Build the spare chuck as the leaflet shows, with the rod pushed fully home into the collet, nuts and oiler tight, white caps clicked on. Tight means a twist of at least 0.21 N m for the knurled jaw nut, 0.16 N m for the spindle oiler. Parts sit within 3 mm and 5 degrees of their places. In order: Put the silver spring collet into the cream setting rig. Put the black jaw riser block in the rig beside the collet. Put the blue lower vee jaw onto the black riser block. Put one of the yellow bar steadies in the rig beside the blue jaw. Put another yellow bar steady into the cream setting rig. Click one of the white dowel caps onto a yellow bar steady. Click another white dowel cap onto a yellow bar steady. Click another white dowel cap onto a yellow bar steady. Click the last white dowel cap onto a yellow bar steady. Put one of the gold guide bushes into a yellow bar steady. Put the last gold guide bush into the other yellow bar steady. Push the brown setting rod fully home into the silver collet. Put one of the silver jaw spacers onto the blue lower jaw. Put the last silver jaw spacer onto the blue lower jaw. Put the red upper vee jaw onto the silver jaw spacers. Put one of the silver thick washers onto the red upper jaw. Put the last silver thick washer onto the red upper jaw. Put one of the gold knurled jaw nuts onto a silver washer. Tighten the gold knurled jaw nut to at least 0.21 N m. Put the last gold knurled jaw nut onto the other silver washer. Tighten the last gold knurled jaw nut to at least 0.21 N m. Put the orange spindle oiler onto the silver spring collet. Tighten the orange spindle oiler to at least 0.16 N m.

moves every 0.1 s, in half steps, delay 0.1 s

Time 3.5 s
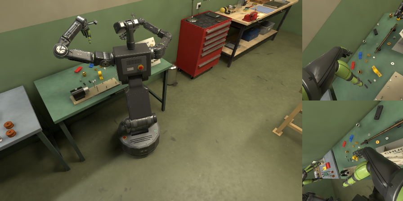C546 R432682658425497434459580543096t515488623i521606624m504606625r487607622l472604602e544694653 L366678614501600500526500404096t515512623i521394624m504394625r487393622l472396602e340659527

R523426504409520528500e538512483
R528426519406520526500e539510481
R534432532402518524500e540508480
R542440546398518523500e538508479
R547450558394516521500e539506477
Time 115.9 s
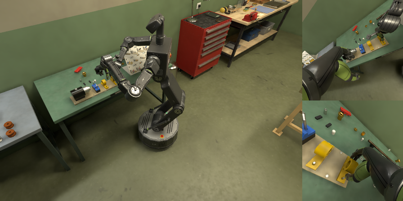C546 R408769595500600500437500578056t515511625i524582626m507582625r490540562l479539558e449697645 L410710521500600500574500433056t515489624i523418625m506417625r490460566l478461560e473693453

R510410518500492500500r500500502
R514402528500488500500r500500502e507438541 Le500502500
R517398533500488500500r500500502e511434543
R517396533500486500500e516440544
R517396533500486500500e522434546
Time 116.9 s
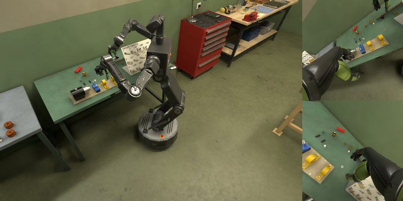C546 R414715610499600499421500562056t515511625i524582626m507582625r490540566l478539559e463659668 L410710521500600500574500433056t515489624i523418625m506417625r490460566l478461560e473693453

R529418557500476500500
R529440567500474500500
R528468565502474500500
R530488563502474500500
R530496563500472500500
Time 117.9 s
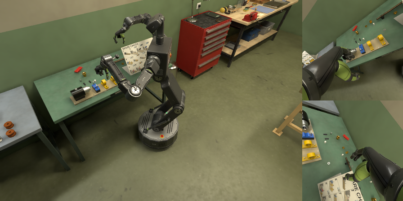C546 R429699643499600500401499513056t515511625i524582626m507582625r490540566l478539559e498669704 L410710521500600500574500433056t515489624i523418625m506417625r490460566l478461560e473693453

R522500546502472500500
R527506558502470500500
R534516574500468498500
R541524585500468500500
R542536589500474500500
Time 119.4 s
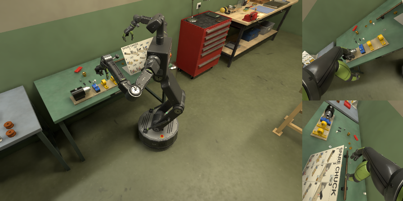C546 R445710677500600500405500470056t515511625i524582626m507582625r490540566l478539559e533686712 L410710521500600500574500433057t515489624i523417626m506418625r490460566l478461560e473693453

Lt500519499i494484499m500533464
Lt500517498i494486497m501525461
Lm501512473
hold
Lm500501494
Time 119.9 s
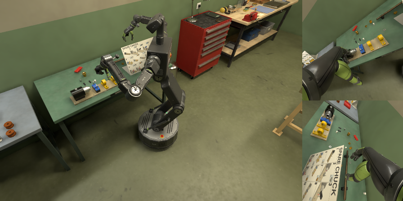C546 R445710677500600500405500470056t515511625i524582626m507582625r490540566l478539559e533686712 L410710521500600500574500433071t515512623i516395624m506456580r490460566l478461560e473693453

Lm500500496
hold
hold
hold
B500502495
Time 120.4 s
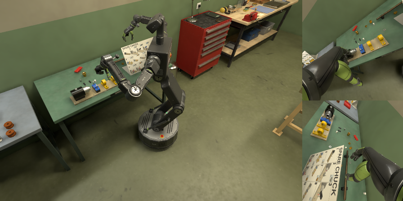C546 R445710677500600500405500470056t515511625i524582626m507582625r490540566l478539559e533686712 L410710521500600500574500433071t515512623i515395624m506457575r490460566l478461560e473693453

B502505485
B504509472
B506514460
B507518450
B509520441
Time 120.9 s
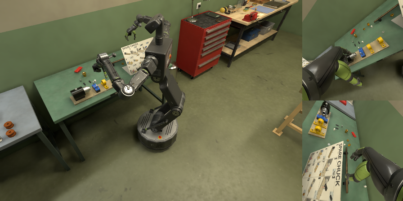C546 R454710681500600500402500481056t515511625i524582626m507582625r490540566l478539559e545686705 L401710530500600500565500424071t515512623i515395624m506457575r490460566l478461560e455693455

B510523434
B511525428
R500498500 B511525425
B512525424
B512525426
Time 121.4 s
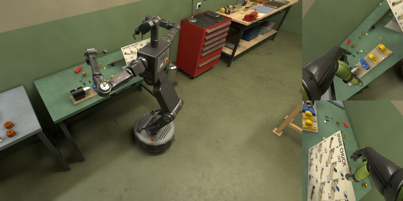C546 R477710685500600500401500512056t515511625i524582626m507582625r490540566l478539559e570686684 L381710557500600500540500408071t515512623i515395624m506457575r490460566l478461560e415693468

B511524430
B510522435
B508520443
B507516452
B505513463
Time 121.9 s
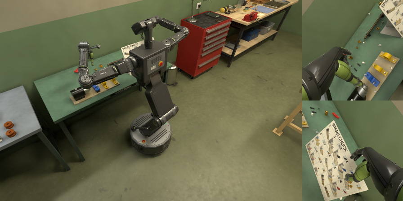C546 R492710684500600500405500532056t515511625i524582626m507582625r490540566l478539559e585686661 L373710579501600500520500402071t515512623i515395624m506457575r490460566l478461560e384693487

B503509474
B502504487
hold
hold
hold
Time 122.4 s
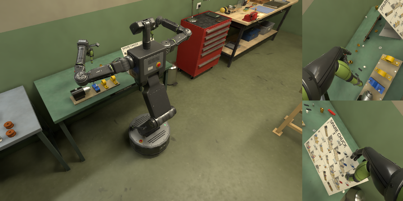C546 R497710684500600500407500536056t515511625i524582626m507582625r490540566l478539559e588686656 L372710584500600500515500401071t515512623i515395624m506457575r490460566l478461560e379693492

hold
hold
hold
L501516524500506500500t501487502i500513502
L501536550500512500500t501483502i500517502
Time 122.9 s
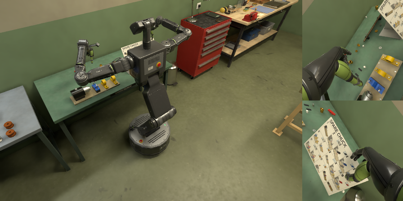C546 R497710684500600500407500536056t515511625i524582626m507582625r490540566l478539559e588686656 L372711586500600500514500401066t515509624i515399625m506457575r490460566l478461560e378695494

L501550568500514500500t500486501i500514501
L500556577500516500500t500491500i500510500
L500560580502518501500t500491499i500510499
L500560580502518501500t500489500i500510500
L501560578502516501500t500489500i500510500
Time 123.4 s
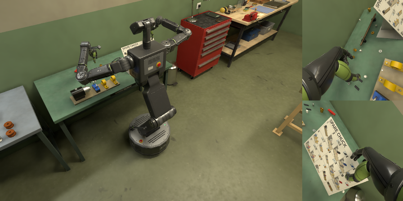C546 R497710684500600500407500536056t515511625i524582626m507582625r490540566l478539559e588686656 L372727607501600500498500400035t515488624i515420625m506457575r490460566l478461560e373707514

L500562577502516501500t500491500i500505500
L498564576502516501500t500498500i500504500
L499566574502516501500t500498500
L499566574502516501500t500498499i500505499m500500499
L499568571502516501500t500500499i500501500
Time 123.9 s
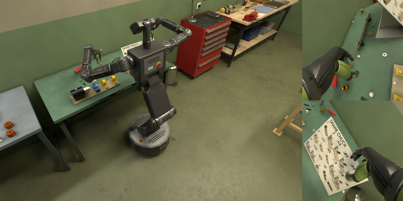C546 R497710684500600500407500536056t515511625i524582626m507582625r490540566l478539559e588686656 L372746629500600499482499402023t515480624i516428625m506457574r490460566l478461560e374718534

L497570570502516501500t500499500
L496572569503514500500i499498500
L499570568503514500500
L497568567502514501500
L498556557502512501500
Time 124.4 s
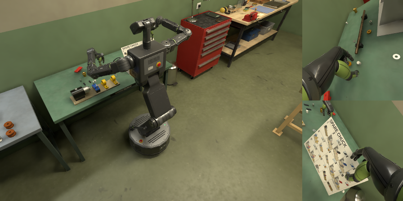C546 R497710684500600500407500536056t515511625i524582626m507582625r490540566l478539559e588686656 L372766648500600500468500405023t516479624i515427625m506457574r490460566l478461560e381724554

L499542543502510501500
L498522522
hold
hold
hold
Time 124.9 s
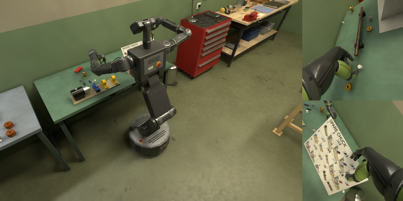C546 R497710684500600500407500536056t515511625i524582626m507582625r490540566l478539559e588686656 L372773654500600500464500407023t516479624i515427625m506457574r490460566l478461560e385724562

hold
hold
L501524498
L503548500500500497500
L504554498
L501542498
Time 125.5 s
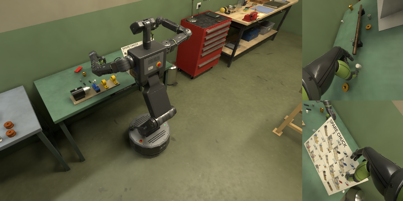C546 R497710684500600500407500536056t515511625i524582626m507582625r490540566l478539559e588686656 L372779655501600500464500407023t516479624i515426625m506457574r490460566l478461560e387727563

L500524497
hold
hold
Lt499495500i500504500
hold
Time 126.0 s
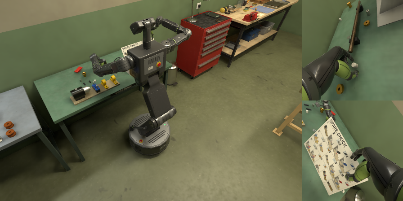C546 R497710684500600500407500536056t515511625i524582626m507582625r490540566l478539559e588686656 L372784655501600500464500407021t515478624i515427625m506457574r490460566l478461560e388728564

Lt500495500i500504500
Lt500495500i500504500m500499501
Lt500496500i500504500
Lt500496500i500504500
Lt500496500i500505500
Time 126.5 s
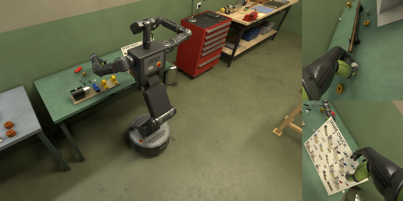C546 R497710684500600500407500536056t515511625i524582626m507582625r490540566l478539559e588686656 L372784655501600500464500407010t515470624i515434625m506456574r490460566l478461560e388728564

Lt500496500i500505500
Lt500496500i500505500
Lt500495500i500505500
Lt500497499i500503499m500500499
Lt501492497i502508497m500500497r500500498l500499498
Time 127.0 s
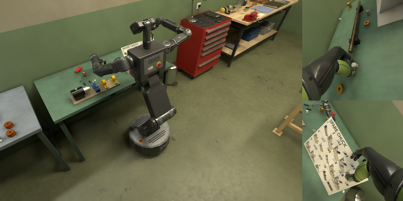C546 R497710684500600500407500536056t515511625i524582626m507582625r490540566l478539559e588686656 L372784655501600500464500407005t515467625i515437626m506456574r490460566l478461560e388728564

Lt501487495i502513495r500500497l501500497
Lt501486495m500500497r500500497l501499497
Li502513496m500500497r500500497l501499497
Lm500500497r500500497
Lm500500497r500500497l500500498
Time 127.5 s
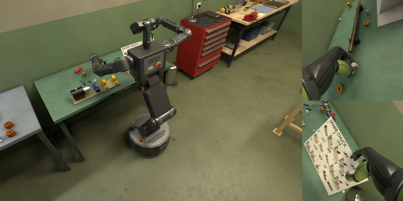C546 R497710684500600500407500536056t515511625i524582626m507582625r490540566l478539559e588686656 L372784655501600500464500407004t515466624i516438625m506456570r490460561l479460555e388728564

Lm500500497r500500497l500500498
hold
L501492496m500500497r500499497l500499498
L502466491
L501442480500502500500m500500497l500499498e477482474
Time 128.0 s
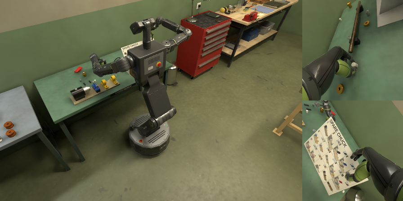C546 R497710684500600500407500536056t515511625i524582626m507582625r490540566l478539559e588686656 L373781654501600500464500407004t515466624i516438625m506456565r490459557l479459552e387728563

L503442446502506501500r499499499e465488441
L508460411502510501500e465500410
L509472394500512500500
L511478391498512499500m500499499r500499499
L513484392498512499500
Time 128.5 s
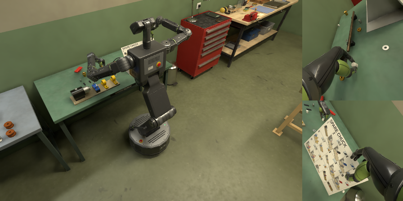C546 R497710684500600500407500536056t515511625i524582626m507582625r490540566l478539559e588686656 L374771632500600500456500410004t515466624i516438625m506455563r490458556l478459551e379726539

L510488392498514499500
L510494392500514500500
L511500391500512500500
L510504389498512499500
L509504394498512499500
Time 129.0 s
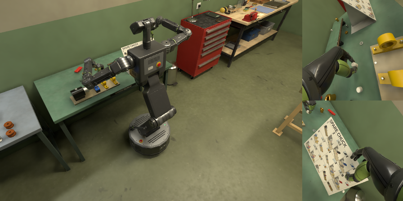C546 R497710684500600500407500536056t515511625i524582626m507582625r490540566l478539559e588686656 L377770603499600500446500416004t515466624i516438625m506455563r490457556l478459551e378721511

L508506411501512498500
L507506431501510498500
L505502463
hold
hold
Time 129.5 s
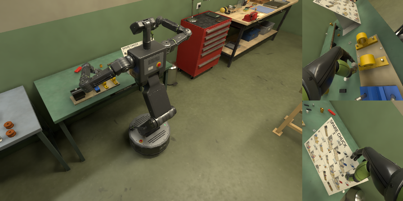C546 R497710684500600500407500536056t515511625i524582626m507582625r490540566l478539559e588686656 L378771588500600501441501420004t515466624i516438625m506455563r490457556l478459551e380715498

hold
hold
Lt502488496
hold
hold
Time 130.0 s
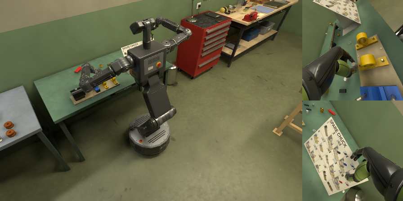C546 R497710684500600500407500536056t515511625i524582626m507582625r490540566l478539559e588686656 L378771588500600501441501420004t516466624i516438625m506455563r490457556l478459551e380715498

hold
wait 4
L503500497
L505502494
L506502492
L506502492
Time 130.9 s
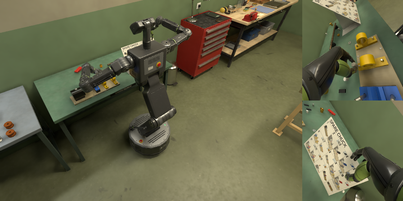C546 R497710684500600500407500536056t515511625i524582626m507582625r490540566l478539559e588686656 L379771588500600501441501420004t516466624i516438625m506455563r490457556l478459551e380715498

L506502492
L506504492
L505506494
L503506497
L501506498
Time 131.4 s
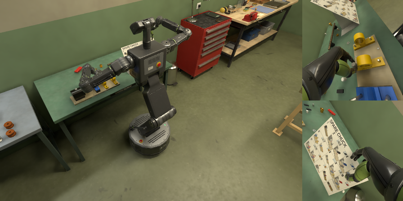C546 R497710684500600500407500536056t515511625i524582626m507582625r490540566l478539559e588686656 L380773586500600501441501420004t516466624i516438625m506455563r490457556l478459551e381714496

L501508498
L501508498
L501508498
L501506498
hold
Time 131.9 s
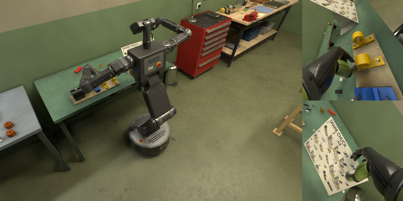C546 R497710684500600500407500536056t515511625i524582626m507582625r490540566l478539559e588686656 L380775586500600501441501419004t516466624i516438625m506455563r490457556l478459551e381715497

hold
hold
Lt500494499i501507498
Lt501500500i500501500
Lt500502500i500498500
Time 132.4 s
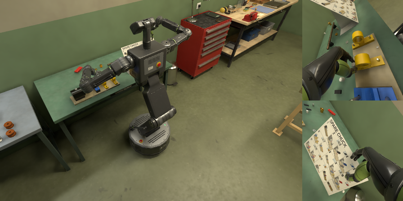C546 R497710684500600500407500536056t515511625i524582626m507582625r490540566l478539559e588686656 L380775586500600501441501420006t516467624i516438625m506455563r490457556l478459551e381715497

Lt500504500i500496500
Li500496500
Lt500503500i500498500m500500501r500500501l500500501
Lt500503500m500501505r500500503l500501503
Li499499500m500502507r500501504
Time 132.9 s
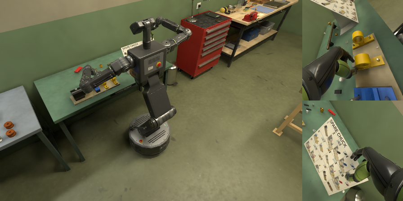C546 R497710684500600500407500536056t515511625i524582626m507582625r490540566l478539559e588686656 L380775586500600501441501420012t516471624i516434625m506455564r490458557l478459552e381715497

Lt499502500m500502508r500502506l501502505
Lm500500505r500501504l500500503
L501492498m500499503r500500503l500500503
L501484498m500500502r500500502l500500502
L501480498m500500502r500500502
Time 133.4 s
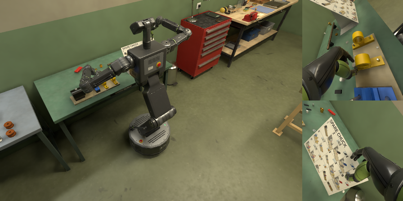C546 R497710684500600500407500536056t515511625i524582626m507582625r490540566l478539559e588686656 L380774586500600501441501420014t515473624i515432625m506457573r490459563l478460557e381715496

L501482498r500500502l501500501
L501486498t500496500i500505500r500501502l501501502
L500490500
L500496500t500496500i500506500
Lt500496500i501506500
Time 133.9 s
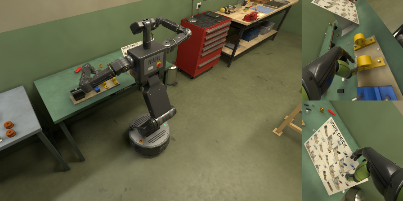C546 R497710684500600500407500536056t515511625i524582626m507582625r490540566l478539559e588686656 L380771586500600501441501419007t515469624i515438626m507457574r490460566l479461560e380714496

Li501506500
Lt500496500i501505500
Lt500496500i500503500
Lt500496500
Lt500498499i500504498
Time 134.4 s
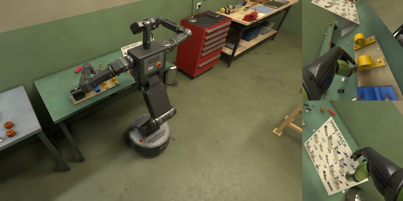C546 R497710684500600500407500536056t515511625i524582626m507582625r490540566l478539559e588686656 L380771586500600501441501419000t515464624i516444626m507457574r490460566l479461560e380714496

L501502498t500498500i500500499
L501504498i500499500
L501506498
L501506498
L501506498
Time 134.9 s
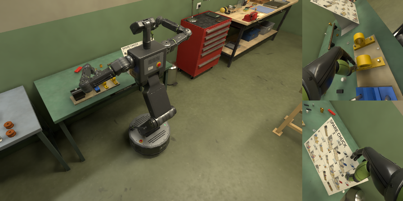C546 R497710684500600500407500536056t515511625i524582626m507582625r490540566l478539559e588686656 L380773586500600501441501420000t515462624i516444625m507457574r490460566l479461560e381714496

L501510498
L500512497
L500514497i500499501
L500516497t499500500
Li499498501
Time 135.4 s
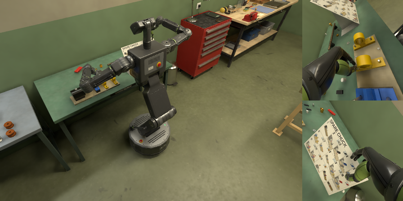C546 R497710684500600500407500536056t515511625i524582626m507582625r490540566l478539559e588686656 L380773587500600502441502419000t515463625i517446625m507457574r490460566l479461560e381715497

L498500499500500500500i499497501
L498500496i499496501
Li499496501
Lt500499500
L501500498
